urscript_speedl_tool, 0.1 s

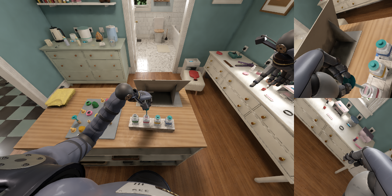R 556 300 370, 0 100 0, 97 0 23, 96, tips 15 -12 123, 21 106 124, 4 106 125, -13 107 122, -28 104 102. L -6 473 359, 2 100 2, -69 3 -72, 7, tips 15 -36 125, 24 -59 125, 7 -57 125, -10 -42 57, -22 -41 52. Base. Camera 705, 0 74 67, 100 0 0

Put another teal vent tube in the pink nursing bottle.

speedl(in_tool([0.000, 0.000, 0.000, 0.00, 0.00, 0.00]), a=5) # right
rq_move(0) # right
set_thumb([0.000, 0.000, 0.000]) # right
set_index([0.000, 0.000, 0.000]) # right
set_middle([0.000, 0.000, 0.000]) # right
set_ring([0.000, 0.000, 0.000]) # right
set_little([0.000, 0.000, 0.000]) # right
speedl(in_tool([-0.005, 0.002, 0.051, -0.06, 0.06, 0.00]), a=5) # left
rq_move(255) # left
set_thumb([0.000, 0.000, 0.000]) # left
set_index([0.000, 0.000, 0.000]) # left
set_middle([0.000, 0.000, 0.000]) # left
set_ring([0.000, 0.000, 0.000]) # left
set_little([0.000, 0.000, 0.000]) # left
set_base([0.000, 0.000, 0.00])
